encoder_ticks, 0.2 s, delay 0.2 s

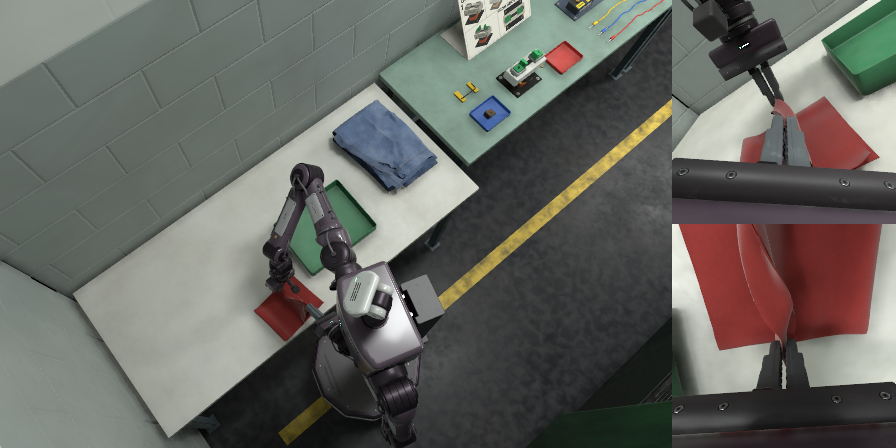R joints 74 95 -118 129 -42 -24 -3, 272 -331 71, 15 7 -99, 90 41 16, 4. L joints 0 23 -88 101 21 1 -34, 193 -205 100, 39 -90 -18, -76 -20 -62, 2. Torso joints 816. Base. Camera 298 264 2206, -14 -33 -93, -93 38 1
2887,3125,709,3517,1567,1771,2012,4,2048,2315,1049,3197,2286,2063,1661,2,816,0,0,2048

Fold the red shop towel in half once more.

2851,3136,677,3497,1658,1769,1945,0,2046,2293,1028,3154,2308,2084,1599,0,816,0,0,2048
